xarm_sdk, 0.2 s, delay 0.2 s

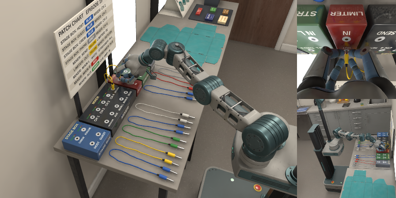R 757 -89 938, 68 0 -73, 52 71 48, 23, tips 0 -21 157, 20 0 157, 0 21 157, -22 0 157. Base. Camera 286 845 1758, 24 -69 -68, -94 -35 2
arm.set_servo_cartesian([757.3, -89.3, 938.5, 146.6, 28.9, 126.1])
arm.set_gripper_position(122)
arm.move_thumb(0.0, -20.9, 157.2)
arm.move_index(20.4, 0.0, 157.2)
arm.move_middle(0.0, 21.1, 157.0)
arm.move_ring(-21.7, 0.0, 157.3)
base.move(0.0, 0.0, 0.0)

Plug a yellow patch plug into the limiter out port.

arm.set_servo_cartesian([760.9, -88.6, 952.1, 146.7, 28.9, 126.1])
arm.set_gripper_position(133)
arm.move_thumb(0.0, -21.6, 157.2)
arm.move_index(21.8, 0.0, 157.3)
arm.move_middle(0.0, 22.8, 157.9)
arm.move_ring(-21.9, 0.0, 157.5)
